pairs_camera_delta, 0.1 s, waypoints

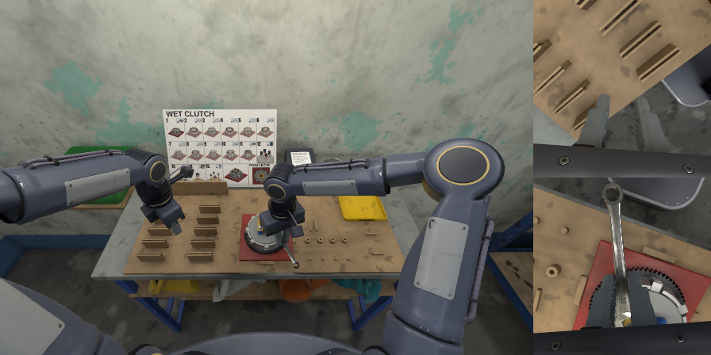R 45 178 685, 4 76 65, -91 30 -29, 12. L -252 133 648, 0 70 72, 71 51 -49, 24. Base. Camera 722, 0 -70 -72

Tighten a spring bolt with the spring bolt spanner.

R: position x=-2 y=-3 z=+3 rotation rx=+0.6 ry=+0.0 rz=+0.2 grip=-12 | L: position x=+0 y=+0 z=+0 rotation rx=+0.2 ry=-0.3 rz=-0.2 | base forward=+0 left=+0 turn_left=+0.0
